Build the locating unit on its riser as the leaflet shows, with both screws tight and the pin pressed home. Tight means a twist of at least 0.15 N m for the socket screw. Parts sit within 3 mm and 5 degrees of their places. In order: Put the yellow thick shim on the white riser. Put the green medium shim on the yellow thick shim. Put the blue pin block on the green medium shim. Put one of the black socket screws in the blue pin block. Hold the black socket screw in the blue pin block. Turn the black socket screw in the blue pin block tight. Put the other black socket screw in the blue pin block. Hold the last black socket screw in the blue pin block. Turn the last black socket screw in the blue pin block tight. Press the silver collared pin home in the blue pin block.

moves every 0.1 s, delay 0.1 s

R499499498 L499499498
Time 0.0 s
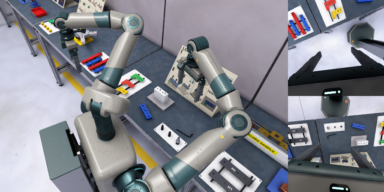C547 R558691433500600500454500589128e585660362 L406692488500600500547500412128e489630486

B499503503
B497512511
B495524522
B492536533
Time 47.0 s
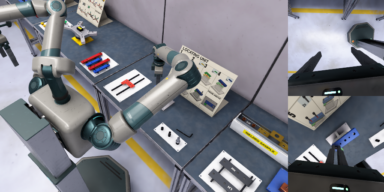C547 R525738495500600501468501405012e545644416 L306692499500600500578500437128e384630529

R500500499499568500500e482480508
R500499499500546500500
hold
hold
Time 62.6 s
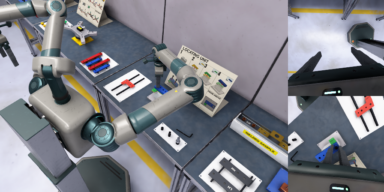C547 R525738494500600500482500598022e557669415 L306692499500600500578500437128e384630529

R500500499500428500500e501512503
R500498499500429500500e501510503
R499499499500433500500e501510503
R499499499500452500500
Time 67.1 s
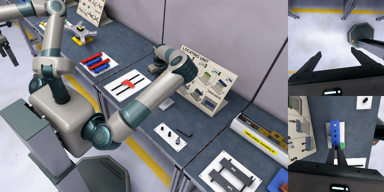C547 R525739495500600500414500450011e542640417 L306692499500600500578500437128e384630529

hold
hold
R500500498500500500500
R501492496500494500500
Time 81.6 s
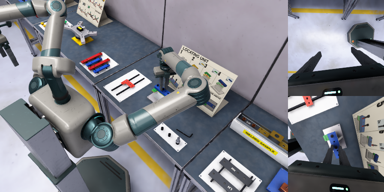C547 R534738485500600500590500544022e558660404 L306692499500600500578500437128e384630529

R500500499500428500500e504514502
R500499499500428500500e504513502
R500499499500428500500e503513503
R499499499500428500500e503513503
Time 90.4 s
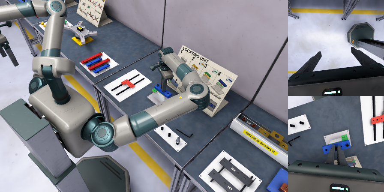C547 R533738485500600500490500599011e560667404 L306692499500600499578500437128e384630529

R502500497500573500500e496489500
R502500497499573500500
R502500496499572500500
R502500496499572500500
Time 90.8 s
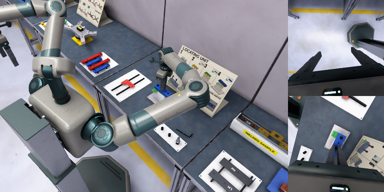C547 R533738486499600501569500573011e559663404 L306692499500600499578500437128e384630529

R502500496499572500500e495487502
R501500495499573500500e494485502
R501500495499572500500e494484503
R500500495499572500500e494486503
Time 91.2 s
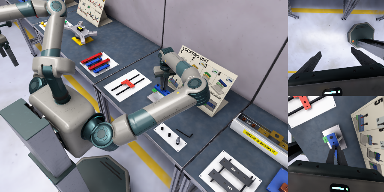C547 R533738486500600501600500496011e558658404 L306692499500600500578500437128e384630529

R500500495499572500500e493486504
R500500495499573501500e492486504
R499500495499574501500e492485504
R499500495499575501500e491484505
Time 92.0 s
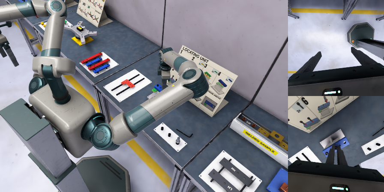C547 R534738485500600501478501402011e552647405 L306692499500600500578500437128e384630529

R498500497499576501500e486480507
R498500497499570501500e486482508
R499500498499548501500
R499500498499525501500
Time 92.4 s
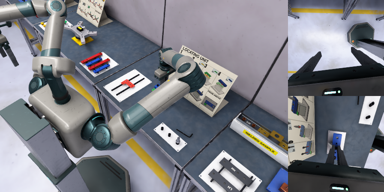C547 R534738485500600501414501449011e547640406 L306692499500600500578500437128e384630529

hold
hold
R499500499500500500500
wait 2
R499500498500476500514
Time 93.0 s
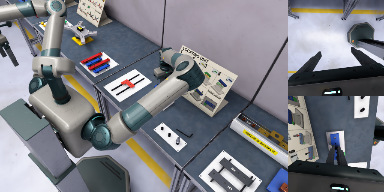C547 R534738485500600500411500455011e547639407 L306692499500600500578500437128e384630529

R499499498500453500511
R499500498500435500500
R501499499500431500500
R501499499500430500500e512520498
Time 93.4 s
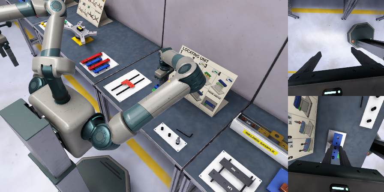C547 R533738485500600500446500416025e551645405 L306692499500600500578500437128e384630529

R500499499500430500500e510518498
R500499498501430500507e510518498
R500499498501430500500e509518498
R500499499500430500500e509518499
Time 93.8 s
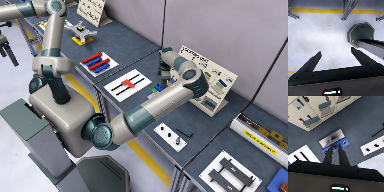C547 R533738485500600500526500403022e554651404 L306692499500600500578500437128e384630529

R500500499500430500500e508518501
R500500499500430500500e507517501
R500500499500430500500e507517500
R500499499500429500500e506516501
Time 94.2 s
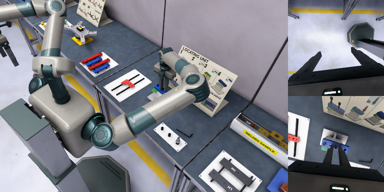C547 R534739485500600500589500454022e557657404 L306692499500600500578500437128e384630529

R500499499500429500500e505515501
R500499499500430500500e505515501
R500499499500430500500e505515501
R500499499500430500500e504514501
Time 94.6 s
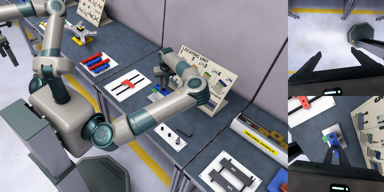C547 R534738485500600500594500535022e559661404 L306692499500600500578500437128e384630529

R500500499500430500500e504513501
R499500499500430500500e503513502
R499499499500430500500e503512502
R500499499500429500500e503512502
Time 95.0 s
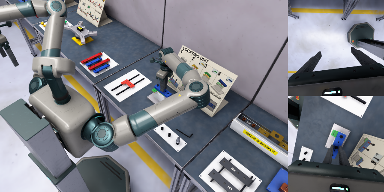C547 R534738485500600500537500593022e560665404 L306692499500600500578500437128e384630529

R500499499500429500500e503512502
R500499499500430500500e503511502
R500500498500430500500e502511502
R500500498500430500500e502511502
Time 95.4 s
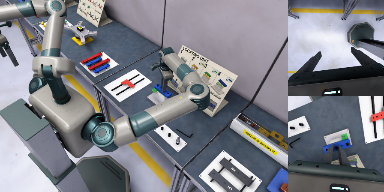C547 R534738485500600500456500590022e561669404 L306692499500600500578500437128e384630529

R500500499500430500500e502511503
R500499499500430500500e501510503
R499499499500433500500e501509503
R499500498500453499500
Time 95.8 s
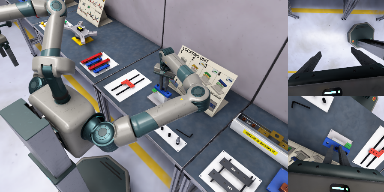C547 R534738485500600500404500527022e562672404 L306692499500600500578500437128e384630529

R499499499500475499478
R500499499500494500500
R500499499500505500500
R500499499501526500500
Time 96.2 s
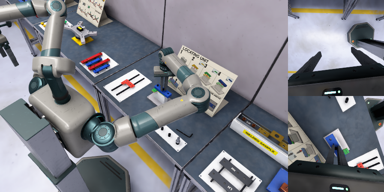C547 R534739485500600500400500497012e562673404 L306692499500600500578500437128e384630529

R500499499501548500500
R500499499500564500500e498492500
R501499499500570500500e497490501
R501500499500572500500e497489501
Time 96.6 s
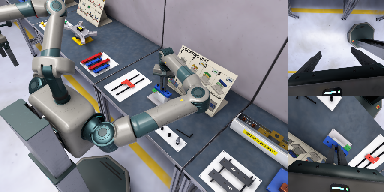C547 R533739485500600500413500549012e561671404 L306692499500600500578500437128e384630529

R502500499500573500500e497490500
R502500499500573500500e497490501
R502500498500572500500e497491501
R502500498500572500500e497490501
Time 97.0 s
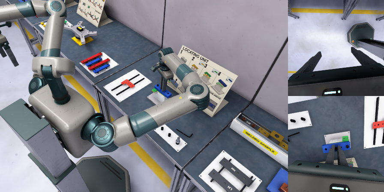C547 R533739485500600500480500598012e560667404 L306692499500600500578500437128e384630529

R502500497500572500500e497490501
R502500497499573500500e496489501
R502499497499573500500e496489502
R502499496499573500500e495488502
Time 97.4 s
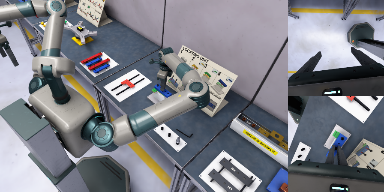C547 R533739486499600501560500580012e559664404 L306692499500600499578500437128e384630529

R502499496499572500500e495488502
R502499496499572500500e495487503
R501499496499572500500e494487503
R501499495499572500500e494486503
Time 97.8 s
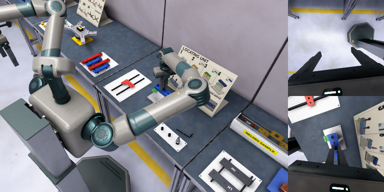C547 R533739486499600501600501507012e558659404 L306692499500600499578500437128e384630529

R500499495499572500500e493486503
R500499495499572501500e493485503
R500499495499572501500
R499499495499573501500
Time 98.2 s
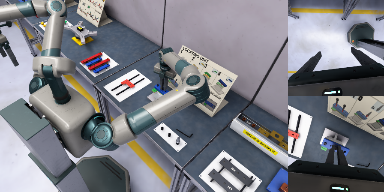C547 R534739486500600502571501429012e556654404 L306692499500600499578500437128e384630529

R499499496499574501500
R499499496499575501500e489482506
R499499496499575501500e488480506
R499499497499576501500e486479507
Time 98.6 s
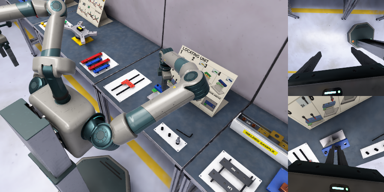C547 R534739485500600501491501400012e553648404 L306692499500600500578500437128e384630529

R499499497499576501500
R499499498499570501500
R499499498499548500500
R499499499499524500500
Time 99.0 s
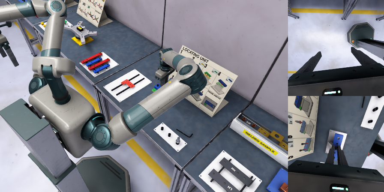C547 R534739485500600501418501442012e548641406 L306692499500600500578500437128e384630529

hold
R500499499
hold
R500499499500495500514
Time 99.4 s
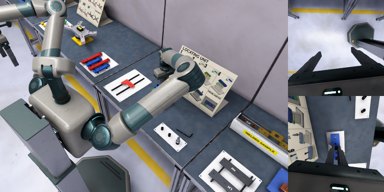C547 R534739485500600500412500453012e548641406 L306692499500600500578500437128e384630529

R499498499500474500510
R499498499500452500500
R500499499500435500500
R500499499500430501500e513520497
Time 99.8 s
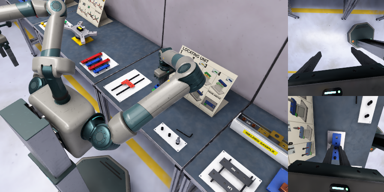C547 R533739485500600500433500426022e550645406 L306692499500600500578500437128e384630529

R500500498500429500500e511519498
R500499498501429500500e510518498
R500499498501428500500e510519498
R500499499500428500500e509519499
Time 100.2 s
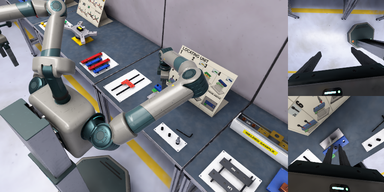C547 R533739485500600500511500401022e554651404 L306692499500600499578500437128e384630529

R500499499500428500500e508518500
R500500499500429500500e508518501
R500499499500429500500e507517500
R500500498500428500500e506516501
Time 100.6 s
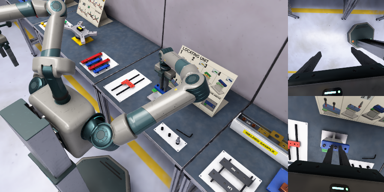C547 R534738485500600500582500443022e557656404 L306692499500600500578500437128e384630529

R500500498500428500500e506516500
R500499498500428500500e505515500
R500499499501429500500e505515501
R500500499500429500500e504514501
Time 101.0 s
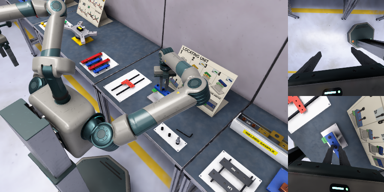C547 R534739485500600500597500525022e559661404 L306692499500600500578500437128e384630529

R500499499500429500500e504513502
R499499499500428500500e503513503
R499499499500428500500e503513502
R499499499500428500500e503512502
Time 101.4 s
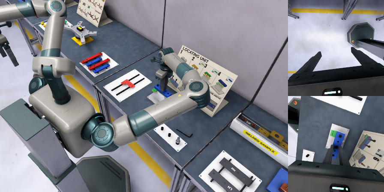C547 R534738485500600500546500589022e560665404 L306692499500600500578500437128e384630529

R500499499500428500500e503512502
R500499499500429500500e503511502
R500499498500429500500e502512502
R500499498500429500500e502511502
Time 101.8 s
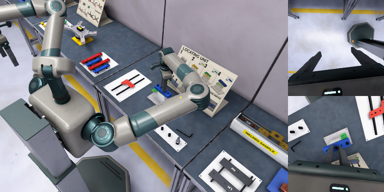C547 R534738485500600500463500593022e561669404 L306692499500600500578500437128e384630529

R500499499500428500500e502511502
R500499499500433500500e502509503
R500500499500454500500
R500499499500477499478
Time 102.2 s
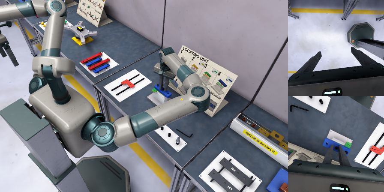C547 R534738485500600500407500536022e562672404 L306692499500600500578500437128e384629530

R499500499500495499500
R499499499500507500500
R501499498500527500500
R501499498500548500500
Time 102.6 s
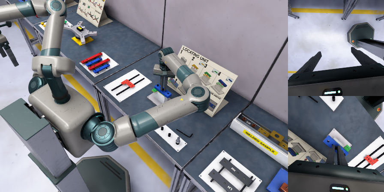C547 R533738485500600500405500530011e562672404 L306692499500600500578500437128e384629530

R501499498500563500500e498492500
R501499498500570500500e497490500
R502499498500572500500e497489500
R502499498500572500500e497490500
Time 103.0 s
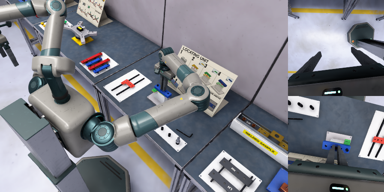C547 R533738485499600500447500585011e561669404 L306692499500600500578500437128e384630529

R502500497500572499500e497490501
R502500497500572499500e496489501
R502500497499573500500e496489501
R502500496499573500500e496489501
